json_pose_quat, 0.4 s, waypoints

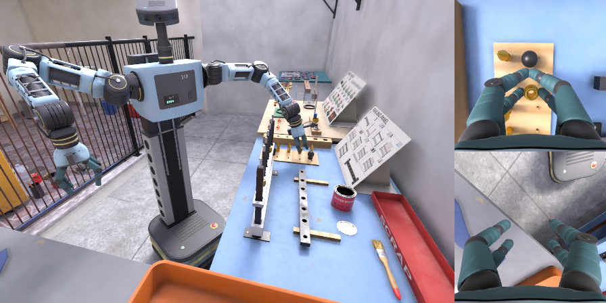R 272 -458 222, 0 0 -100, 18 98 0, 59, tips 19 -38 131, 19 37 131, -19 37 131, -19 -37 131. L 482 495 71, 32 20 -93, 54 -84 0, 0, tips 19 4 130, 19 -7 131, -19 -17 131, -19 20 131. Base. Camera 992 -494 618, -66 58 -47, 67 74 -3
{"right": {"position": [0.272, -0.458, 0.222], "rotation": [0.001, -0.091, -0.996, -0.002], "gripper": 0.059, "thumb": [0.019, -0.038, 0.131], "index": [0.019, 0.037, 0.131], "middle": [-0.019, 0.037, 0.131], "ring": [-0.019, -0.037, 0.131]}, "left": {"position": [0.482, 0.495, 0.071], "rotation": [0.052, -0.942, -0.275, -0.184], "gripper": 0.000, "thumb": [0.019, 0.004, 0.130], "index": [0.019, -0.007, 0.131], "middle": [-0.019, -0.017, 0.131], "ring": [-0.019, 0.020, 0.131]}, "base": [0.000, 0.000, 0.000]}

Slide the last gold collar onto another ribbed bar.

{"right": {"index": [0.019, 0.038, 0.131], "middle": [-0.019, 0.038, 0.131], "ring": [-0.019, -0.038, 0.131]}, "left": {"position": [0.466, 0.454, 0.206], "rotation": [0.052, -0.942, -0.276, -0.183], "thumb": [0.019, -0.004, 0.126], "index": [0.019, 0.004, 0.125], "middle": [-0.019, -0.005, 0.126], "ring": [-0.019, 0.008, 0.126]}}
